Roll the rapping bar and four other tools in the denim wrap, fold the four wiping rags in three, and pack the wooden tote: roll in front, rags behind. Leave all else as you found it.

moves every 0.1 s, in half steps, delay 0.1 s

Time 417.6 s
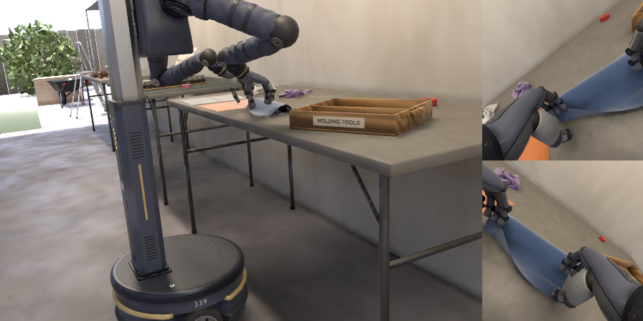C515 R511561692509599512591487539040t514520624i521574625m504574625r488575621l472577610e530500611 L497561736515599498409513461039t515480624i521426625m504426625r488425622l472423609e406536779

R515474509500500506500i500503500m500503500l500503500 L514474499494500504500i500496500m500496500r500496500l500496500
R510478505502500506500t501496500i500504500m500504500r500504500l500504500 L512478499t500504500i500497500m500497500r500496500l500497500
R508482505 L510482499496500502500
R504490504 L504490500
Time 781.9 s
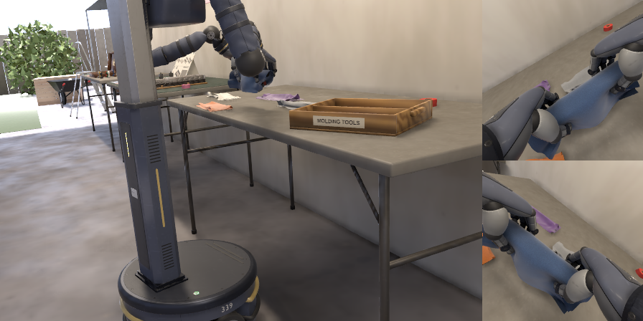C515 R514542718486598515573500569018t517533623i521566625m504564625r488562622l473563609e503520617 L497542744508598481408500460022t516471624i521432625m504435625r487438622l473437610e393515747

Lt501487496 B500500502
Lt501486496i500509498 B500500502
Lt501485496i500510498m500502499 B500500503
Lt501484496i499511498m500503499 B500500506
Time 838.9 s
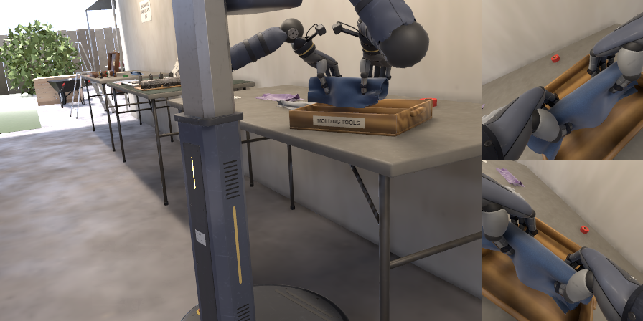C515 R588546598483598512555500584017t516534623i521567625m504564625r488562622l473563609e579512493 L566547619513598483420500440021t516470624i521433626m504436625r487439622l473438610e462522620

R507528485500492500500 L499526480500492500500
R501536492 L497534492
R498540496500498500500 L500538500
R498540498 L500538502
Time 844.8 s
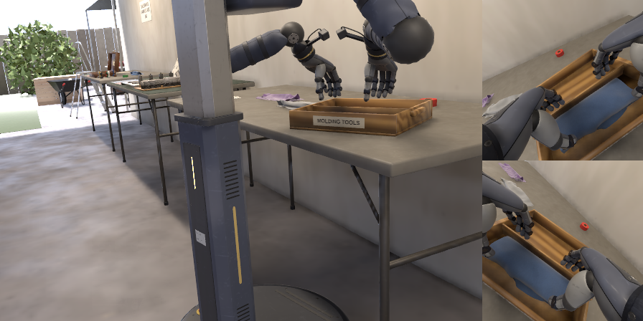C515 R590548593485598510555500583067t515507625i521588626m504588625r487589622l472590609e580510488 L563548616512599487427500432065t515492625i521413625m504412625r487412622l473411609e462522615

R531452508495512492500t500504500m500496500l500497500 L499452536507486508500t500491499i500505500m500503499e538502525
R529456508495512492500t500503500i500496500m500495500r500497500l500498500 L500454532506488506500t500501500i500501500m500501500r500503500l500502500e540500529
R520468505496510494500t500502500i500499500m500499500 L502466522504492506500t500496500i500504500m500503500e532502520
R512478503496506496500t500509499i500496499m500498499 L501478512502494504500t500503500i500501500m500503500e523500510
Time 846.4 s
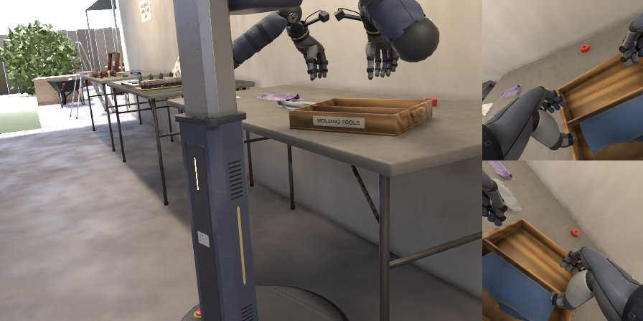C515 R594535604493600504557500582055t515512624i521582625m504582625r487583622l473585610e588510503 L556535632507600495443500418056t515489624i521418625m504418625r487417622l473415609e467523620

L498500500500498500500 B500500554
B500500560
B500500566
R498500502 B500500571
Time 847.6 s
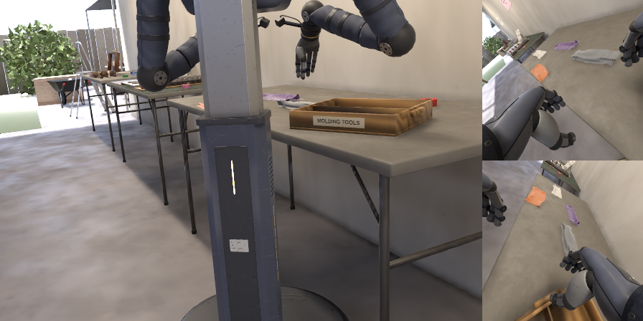C515 R544535653492600499496500600055t515512624i521582625m504582625r487583622l473585610e600510567 L496535651508600501504500400056t515489624i521418625m504418625r487417622l473415609e433523589

B500500583
B500500581
B500500578
B500500574
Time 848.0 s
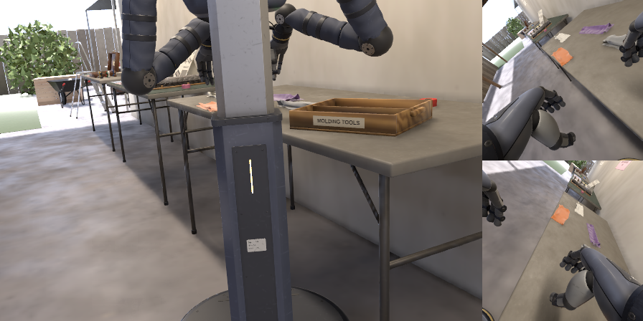C515 R518535661492600497472500596055t515512624i521582625m504582625r487583622l473585610e593510592 L472535648508600503528500404056t515489624i521418625m504418625r487417622l473415609e426523572

B500500570
B500500565
B500500560
B500500554
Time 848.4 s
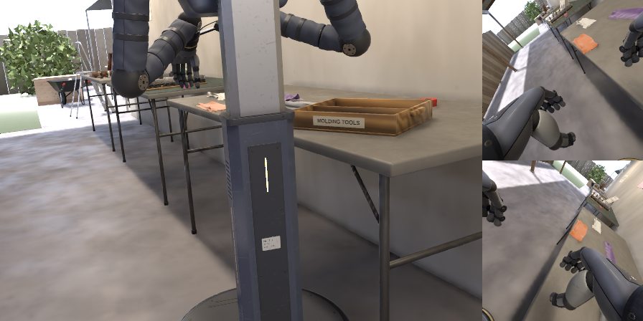C515 R495535663493600496453500588055t515512624i521582625m504582625r487583622l473585610e583510611 L453535641507600504547500412056t515489624i521418625m504418625r487417622l473415609e423523557

R502500500 B500500547
B500500540
B500500533
L502498502 B500500525
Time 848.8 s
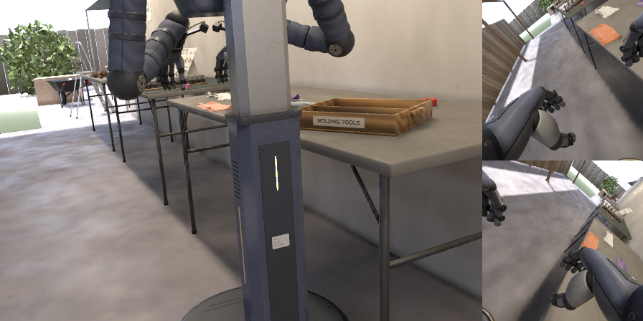C515 R481535662494600495442500581055t515512624i521582625m504582625r487583622l473585610e574510623 L442535635507600505559500419056t515489624i521418625m504418625r487417622l473415609e423523546

B500500517
R502500500 L502500502500502500500 B500500510
B503500504
B511500500
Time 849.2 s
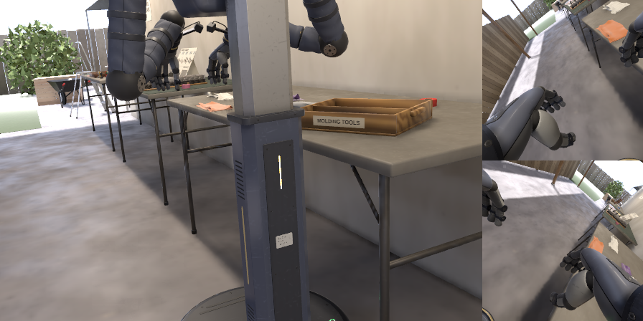C515 R476535661494600495438500579055t515512624i521582625m504582625r487583622l473585610e570510627 L438535632507600505562500421056t515489624i521418625m504418625r487417622l473415609e424523543

R500500502 B525500499
B538500500
B549500500
B557500500
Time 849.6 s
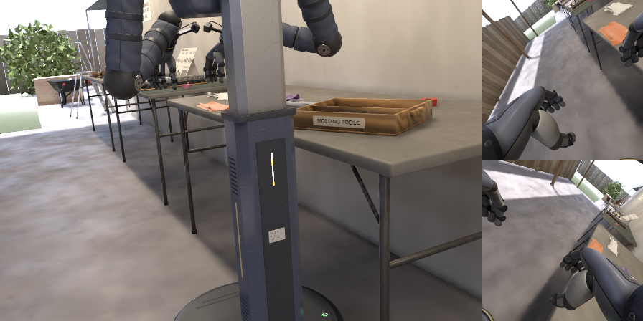C515 R471535672494600495438500579055t515512624i521582625m504582625r487583622l473585610e566510636 L433535643506600506562501421056t515489624i521418625m504418625r487417622l473415609e420523551

B562500500
B563500501
B561500501
B555500501
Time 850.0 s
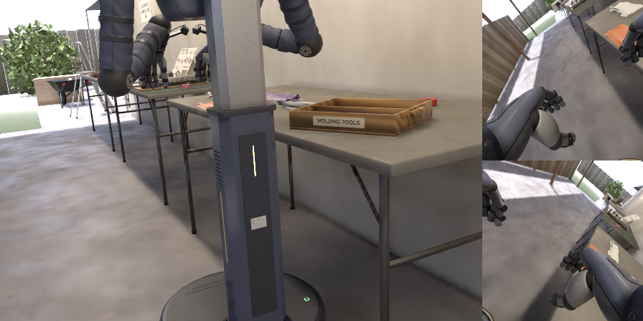C515 R460535696494600495438500579055t515512624i521582625m504582625r487583622l473585610e555510659 L422535667507600505562500421056t515489624i521418625m504418625r487417622l473415609e409523574

B546500501
B535500500
B521500500
B508500499
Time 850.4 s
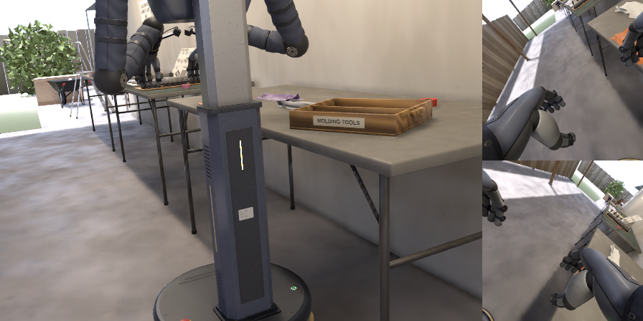C515 R452536713494600494438501578055t515512624i521582625m504582625r487583622l473585610e546510677 L414536684507600505562500421056t515489624i521418625m504418625r487417622l473415609e401523592

B501500494
B499500485
B499500475
B500500466
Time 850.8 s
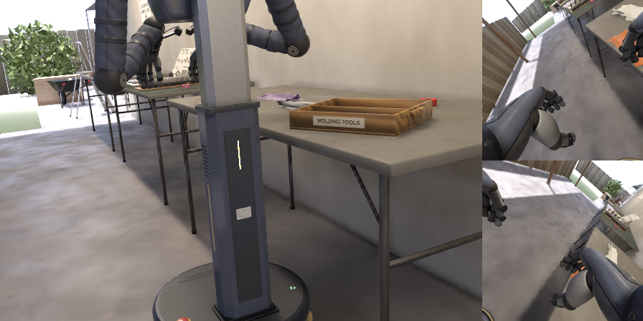C515 R455535713494600495440500580055t515512624i521582625m504582625r487583622l473585610e547510678 L416535685507600505560500420056t515489624i521418625m504418625r487417622l473415609e400523595

B500500457
R502500500 B500500449
R504498498 B500500442
L502498500 B500500435
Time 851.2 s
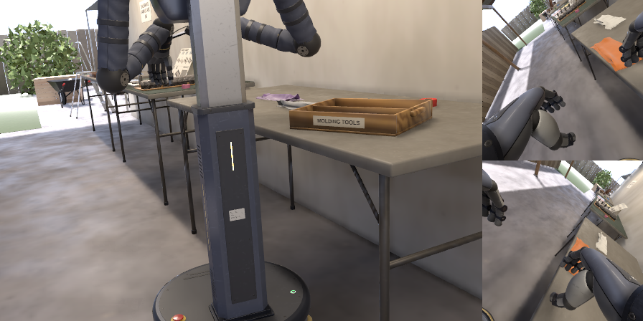C515 R469535715493600496451500587055t515512624i521582625m504582625r487583622l473585610e555510668 L428535692507600504548500412056t515489624i521418625m504418625r487417622l473415609e399523604

L502500502 B500500429
R500502502500502500500 B500500425
R502500500 B500500422
B500500419
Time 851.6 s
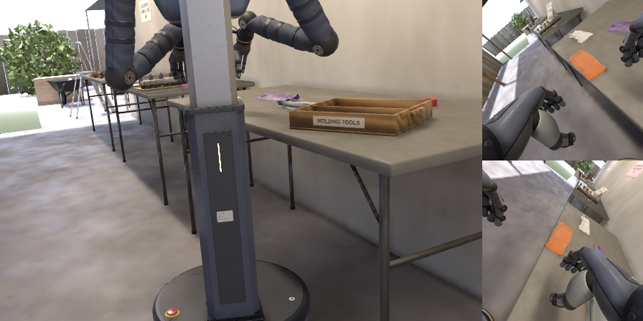C515 R493535713492600497472500596055t515512624i521582625m504582625r487583622l473585610e567510650 L448535700508600503529500404056t515489624i521418625m504418625r487417622l473415609e401523619

B500500417
B500500416
B500500417
B500500419
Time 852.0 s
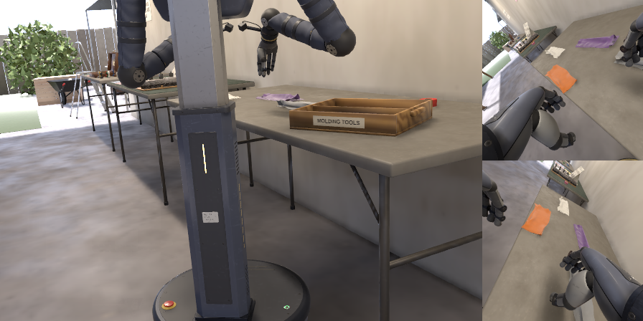C515 R519535705492600499496500600055t515512624i521582625m504582625r487583622l473585610e575510625 L472535703508600501505500400056t515489624i521418625m504418625r487417622l473415609e407523636

B500500422
B500500426
B500500431
B500500437
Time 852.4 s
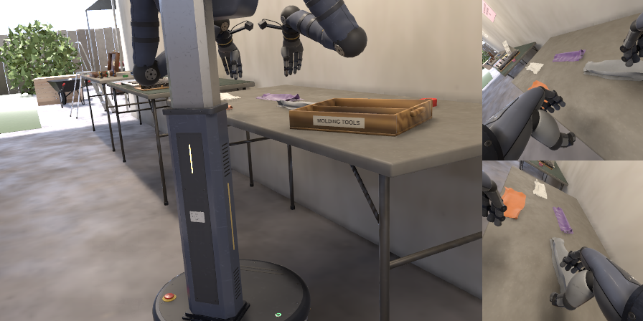C515 R541535691492600501519500598055t515512624i521582625m504582625r487583622l473585610e577510601 L494535701508600499482500402056t515489624i521418625m504418625r487417622l473415609e416523651

B500500444
R498500502 B500500451
B500500459
L498500500 B500500468
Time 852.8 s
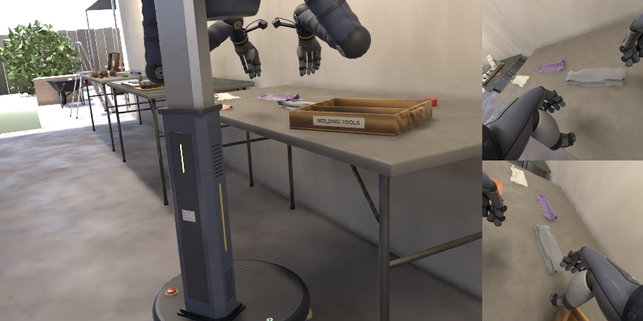C515 R554535680492600503534500594055t515512624i521582625m504582625r487583622l473585610e575510584 L509535696508600497466500406056t515489624i521418625m504418625r487417622l473415609e425523659

B500500478
B500500488
R498500502500498500500 L498500500
hold
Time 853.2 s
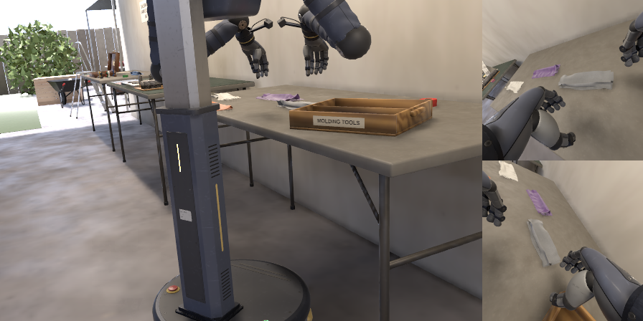C515 R558535675492600503539500592055t515512624i521582625m504582625r487583622l473585610e573510576 L515535694508600497461500408056t515489624i521418625m504418625r487417622l473415609e429523663

hold
hold
hold
R500502506500504500500 L505502510500504500500
R503506512500508500500r500499500 L512506521500508500500
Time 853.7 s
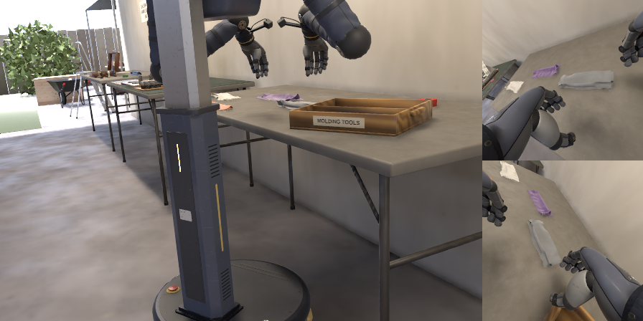C515 R558535675492600503539500592055t515512624i521582625m504582625r487583622l473585610e573510576 L514535694508600497461500408056t515489624i521418625m504418625r487417622l473415609e429523663

R504512524500514500500 L519514539500514500500
R504518532500520498500m500499500l500499500 L526518554500520500500t500499500i500501500r500501500l500501500
R505522538500524498500 L533520566500524500500i500501500
R507522540500524498500t500501500i500499500 L535520572502524500500
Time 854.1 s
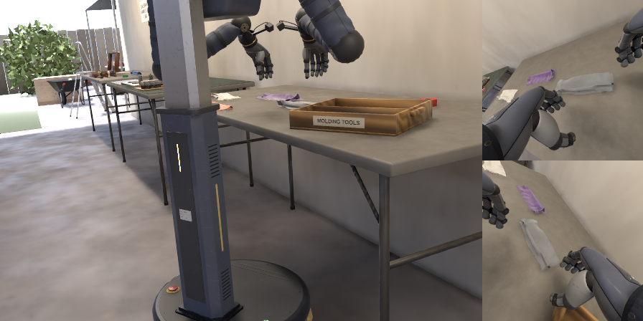C515 R559538681493600504550500587055t515512624i521582625m504582625r487582622l473584610e570513581 L519538703507600496450500413055t515489624i521418625m504418625r487417622l473416609e429522669

R509520539500526498500 L535522574502524500500m500501500
R509520539500526498500r500499500 L534524576502526500500m500500501
R507524540500526498500 L535524574502526498500m500501500
R507524540502526498500t500501500l500499500 L535524572500526498500t500499500r500501500
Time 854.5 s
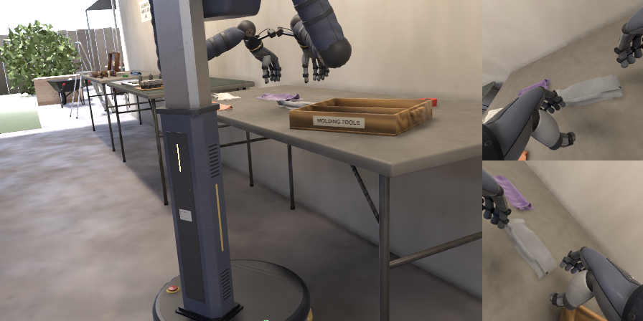C515 R561543689495600504565500576054t515512624i521581625m504582625r487582622l473584610e563516590 L526543719506600496435500424055t515488624i521419625m504418625r487418622l473416609e432519681

R507524540502526498500m500499500 L535524572500526500500m500501500
R507522540500526500500i500499500 L533522572502526500500l500501500
R505522540500524500500e490494549 L535522570502526500500
R507520538500524498500e501488548 L535522568502524500500
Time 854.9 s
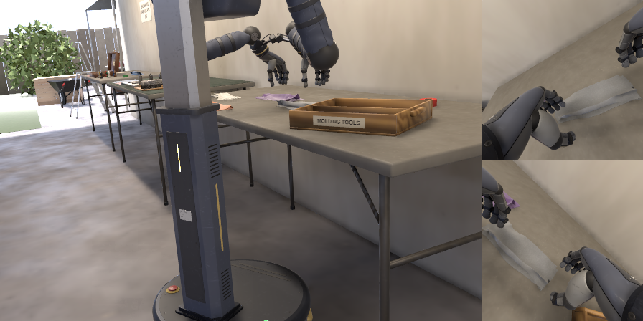C515 R562548698496600506578500562053t515513624i521581625m504581625r487582622l473583610e556518600 L534548734504600495421500438053t515487624i521419625m504419625r487419622l473417609e437513692

R509522535500524498500e495490546 L535522566502524498500
R506520534500524498500r500499500 L532520560502522498500t500499500i500501500
R504514524500518498500 L523516546502516500500m500501500
R503508516500510500500 L514510529500512500500
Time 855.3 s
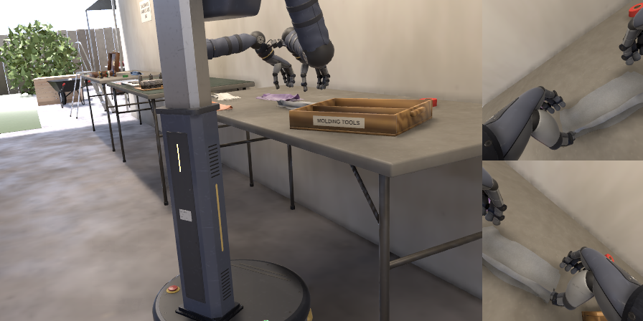C515 R564552705498600506588499548052t515513624i521580625m504581625r487581622l473583610e555516610 L541553748504600495412501452053t515487624i521419625m504419625r487419622l473417609e446507702

L507506512
R500500500502502500500
L500500498
R500500500
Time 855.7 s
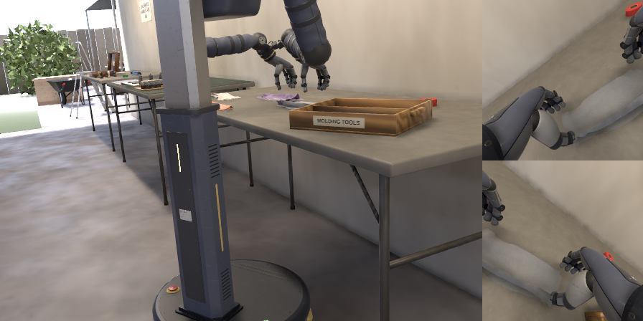C515 R564553707499600506589498545052t515513624i521580625m504581625r487581622l473583610e553515612 L542554750504600495411501455052t515487624i521420625m504420625r487419622l473417609e449504704

Rt500501500i500499500l500499500 Lt500499500i500501500r500501500l500501500
R500508502m500499500 L500508500
R502516502r500498500l500498500 L502516500r500502500l500502500
R504530502t500505500i500497500m500498500 L504530500t500495500i500503500m500502500
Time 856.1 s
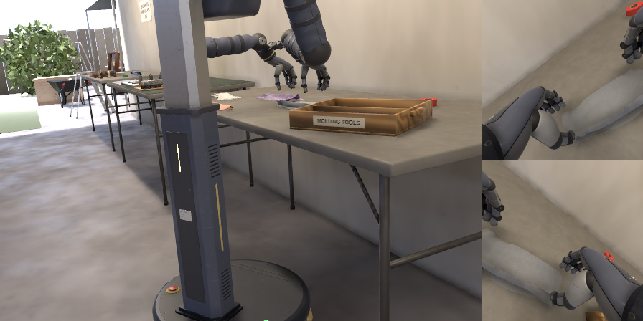C515 R564554707499600506589498545051t515514624i521579625m504580625r487581622l473582610e553516612 L542555750504600495411501455051t515486624i521420625m504420625r487419622l473418609e449505704

R506542504t500503500m500497500r500497500 L504540502t500497500m500503500r500503500l500502500
R506548506t500505500i500497500l500498500 L504548502502500500500t500495500i500503500m500502500
R507548508t500501500i500499500m500498500r500498500l500499500 L506548502t500499500m500502500r500502500l500502500
R504542506l500498500 L504542500t500496500i500503500
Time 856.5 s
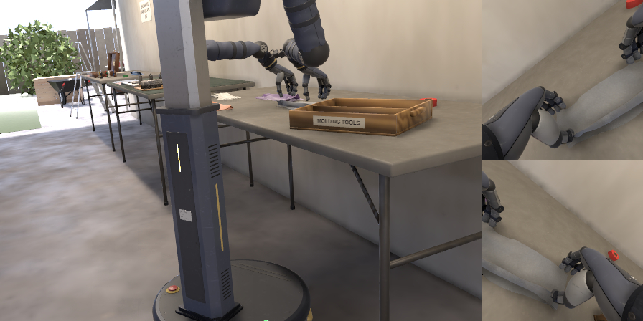C515 R565563708498600506589499545044t515518625i521576625m504577625r487578622l473580610e552516612 L543564751504600495411501455044t515482624i521423625m504422625r487422622l473420609e452505702

R502536504t500499500m500499500 L504532500t500501500i500501500
R500524502500498500500 L500522500i500499500
R500514500 L500512500
L500506500i500499500
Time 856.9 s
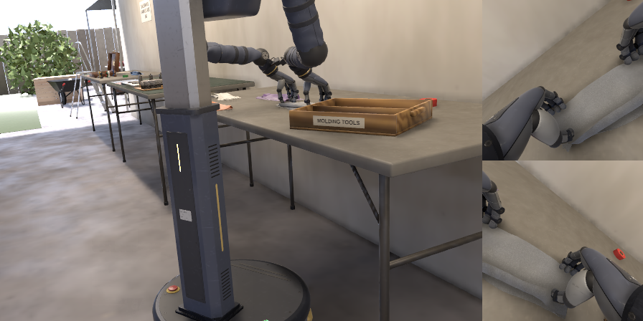C515 R566570709498600506589499545043t516518624i521576625m504576625r487577622l472579610e551516613 L544570751504600495411501455043t515482624i521424625m504423625r487423622l473421609e454506701

hold
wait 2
R500502500 L500502500
R500504500 L500504500
R500506500 L500506500
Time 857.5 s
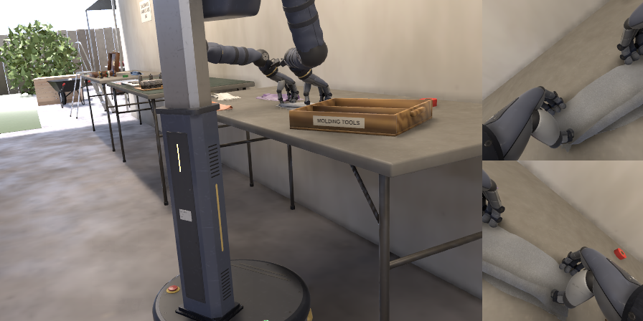C515 R566571709498600506589499545044t516518625i521576625m504576625r487577622l472579610e551516613 L544571751504600496411501455044t515482624i521424625m504423625r487423622l473421609e455506701

R500508500 L500508500
R500508500 L500508498
R500510500 L500508498
L500510500
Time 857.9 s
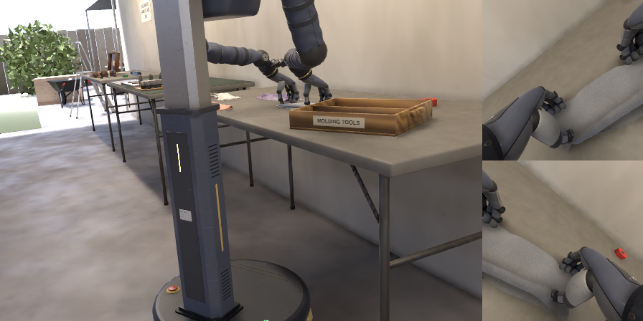C515 R566571709498600506589499546043t515518624i521576625m504576625r487577622l472579610e550516614 L544571751504600496411502455044t515483624i521424625m504424625r487423622l473421609e455506701

R500508500t500499500
hold
Rt500498500
Rt500503500i500498500m500499500r500494500l500494500 Lt500497500i500502500m500500501r500506500l500506500
Rt501510499i500495499m500497499 Lt501490499i500505499m500502500
Rt501516498i500492499m500495499 Lt501483497i500508498m500504499r500505500
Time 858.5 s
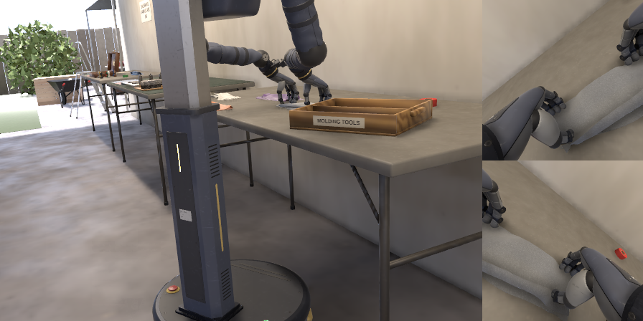C515 R566571709498600506589499546042t515519624i521575625m504576625r487574622l472575610e550516614 L544571751504600496411502455043t515482624i521425625m504424625r487426622l473424609e456506701

R502510500t502517497i500491499m500495499r500497500l500498500 Lt501482496i500509498m500505499r500503500l500503500
R502508500500502498500t501513497i500492499m500495499r500496500l500497500 Lt501487497i500507499m500505499r500503500l500503500
Rt501509498i500494499m500495500r500495500l500495500 L498508498t501493499i500505500m500505500r500504500l500504500
R500508498t500506499i500495499m500495500r500495500l500495500 L498510498500500500500t500496499i500504500m500504500r500504500l500504500
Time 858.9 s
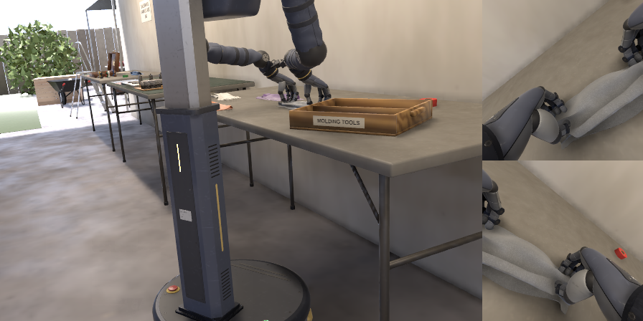C515 R566572709499600507589498545017t516536621i521566624m504570624r488569622l472571610e550516614 L544572751504600496411502455017t516464621i521435623m504430623r488431622l473429609e456506701

Rt500505499i500495499m500496500r500496500l500496500 Lt500496500i500504500m500504501r500504500l500504500
Rt500505499i500495499m500496500r500497500l500496499 L496510498498500500500t500496499i500504499m500504500r500503500l500503500
R500508498t500505499m500496500r500497500 Lt500496499i500504499m500504500r500503500l500503500
Ri500496500r500497500l500497500 L496510500498498500500t500496499i500504499m500504500r500503500l500503500
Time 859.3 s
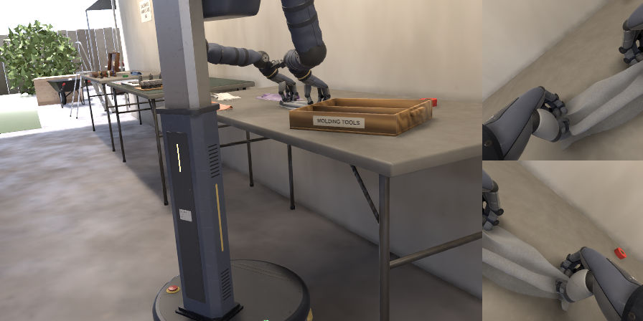C515 R566572709499600507589498545010t517539621i521562624m504565624r488564622l472565609e550516614 L544572751505600496411503455009t516460621i521438623m504434623r488436622l473433609e455506700

R500510498500500498500t500506498i500495499m500497500r500497500
Rm500497500l500498500 L496512498i500504500r500502500l500502500
Rt500507498i500495499m500497500r500498500 Lt500497500m500503501l500502500
Rl500498500 Li500504499m500503500r500501500
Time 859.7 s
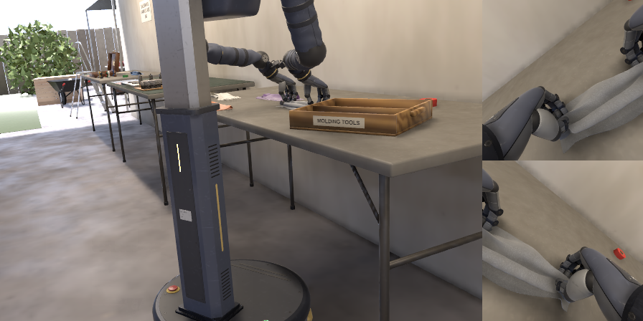C515 R566572709501600507589496545008t517539621i521561624m504563624r488561622l472563609e550516614 L544572751506600497411504455005t516458620i521440624m504436623r488439622l473436609e455506700

Ri500495499r500498500 L496512498500500502500t500496499i499504499m500503500r500502500l500502500
Rt500508498i500494499m500497500 Lt500496499i499505499m500504500r500503500l500503500
R500508498m500496499l500499500 Lr500502500l500502500
Ri500493498r500498499 Li500505499
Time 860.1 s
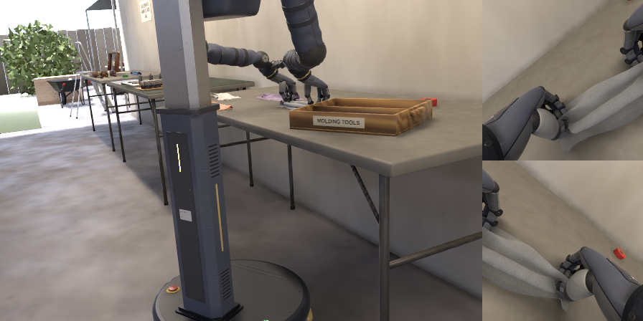C515 R566571709501600507589496545007t517539622i521561624m504562625r487560622l472561609e550516614 L544572751506600497411505455002t516457621i520441624m504438624r488442622l473439609e455506700

Rt500509497m500496499r500497499l500498500 Lt501495498m500503499r500501500l500501500
L494514500t501494498i500506498m500504499
Rm500496499r500498500 Lr500501500l500501500
Ri499493498 Ll500501500
Lr500501500
Ll500501500
Rm500496499
hold
R502508498r500498500 L494510500
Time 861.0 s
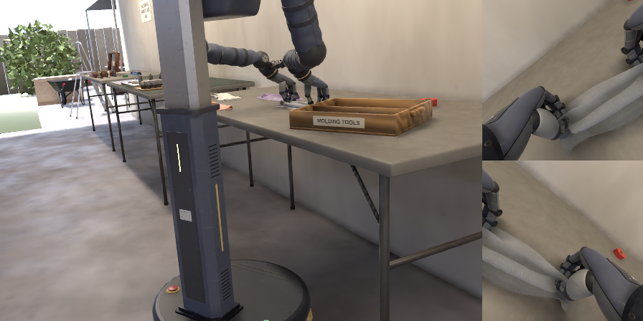C515 R566571709500600507589496545006t517539622i520560624m504561625r487558622l472559609e550516614 L545572751506600497411505455002t516457621i521442624m504440624r488444621l473442609e455506700

R502504498t500510496l501499500 L492508501496500502500
R502498496 L492502501
R502492496 L492494503
R504482496 L494484502498500502500
R502474496i500493498 L496474502498500502500t501494498
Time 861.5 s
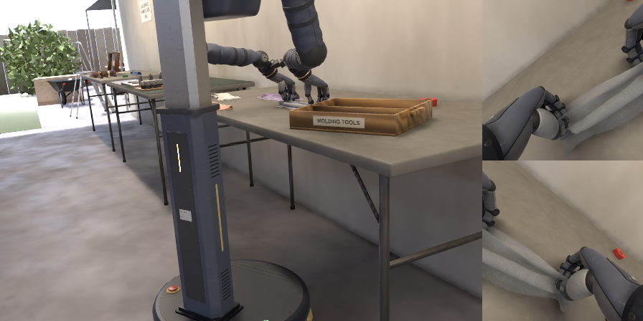C515 R566571708500600507589497545004t517540622i520559624m504559624r487556622l473558609e550516613 L544571751506600496411503455001t516457621i521442624m504441624r488444621l473442609e454506701

R502472496 L500468502m500502500
R502472498 L500470502r500501500
R502476500m500497499 L500476504t500493498i500506499l500501500
R502484500 L500482504m500502499
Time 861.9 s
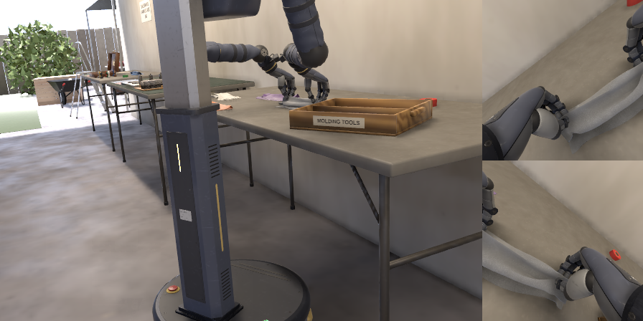C515 R566565708500600507589497545004t517540622i521559624m504559624r487556622l473558609e551516612 L543565751505600495411502455000t516457621i521442624m504442624r488444621l473442609e452506702

L500490502i500507498m500503499r500501500
Rt499510497 Lt500492497i499508498r500502500l500502500
Rl500499500 Lm501504499
Rr500499500
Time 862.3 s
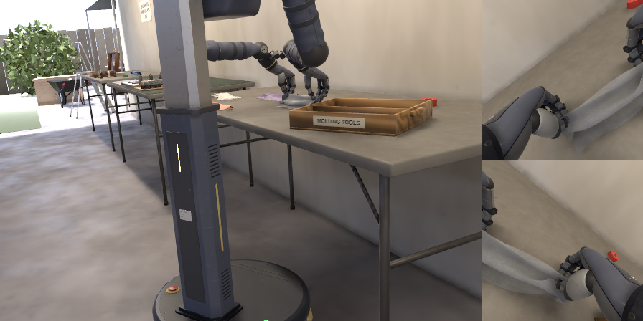C515 R566563708500600507589497545003t517540622i521559624m504558624r487556622l473558609e551516612 L544563751505600495411502455000t516457622i521443625m504442624r488446621l472444609e452505702

R500500500i500492498 L496500502t501491497i500508497l500501500
Rt499510496r500499500 Lr500501500
Rr500499500l500499500 L498500502t501490496m500503499
Rt500511496m500497500 Lm500504499l500501500
R500496498 L500496500
